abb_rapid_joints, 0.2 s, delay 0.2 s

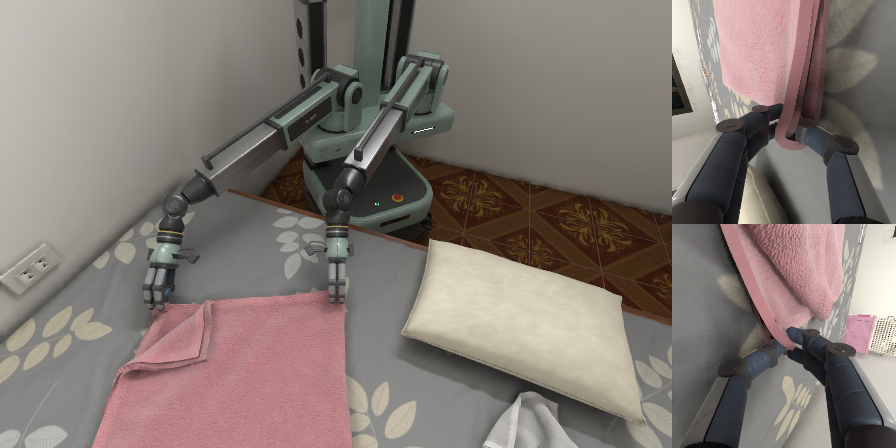R joints 64 81 226 49 -42 -63, 512 -838 40, 75 -38 -54, 48 -25 84, 0, tips 0 -5 146, 12 10 148, -12 10 146. L joints -50 83 262 -36 -39 47, 661 -428 38, 74 -31 -60, -55 23 -80, 0, tips 0 11 146, 12 -6 147, -12 -7 147. Torso joints 197. Camera 1068 -612 775, -63 28 -73, 39 92 1
T_ROB_R: MoveAbsJ [64.0,81.3,225.8,49.3,-41.7,-63.3], vmax, fine, tool0;
T_ROB_R: g_MoveTo 0.0;
T_ROB_R: Set_thumb [0.0,-4.5,146.4];
T_ROB_R: Set_index [11.5,9.7,147.8];
T_ROB_R: Set_middle [-11.5,10.4,146.2];
T_ROB_L: MoveAbsJ [-50.4,82.8,261.8,-36.4,-38.7,47.1], vmax, fine, tool0;
T_ROB_L: g_MoveTo 0.0;
T_ROB_L: Set_thumb [0.0,10.8,146.1];
T_ROB_L: Set_index [11.5,-5.7,146.9];
T_ROB_L: Set_middle [-11.5,-6.7,147.2];
Set_torso [196.7];

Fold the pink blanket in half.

T_ROB_R: MoveAbsJ [65.5,80.9,214.5,50.4,-42.6,-65.1], vmax, fine, tool0;
T_ROB_R: Set_thumb [0.0,7.7,140.7];
T_ROB_R: Set_index [11.5,-1.3,143.3];
T_ROB_R: Set_middle [-11.5,3.4,143.5];
T_ROB_L: MoveAbsJ [-50.4,82.8,261.7,-36.3,-38.8,47.0], vmax, fine, tool0;
T_ROB_L: Set_thumb [0.0,-19.8,127.7];
T_ROB_L: Set_index [11.5,17.6,134.5];
T_ROB_L: Set_middle [-11.5,17.6,133.8];
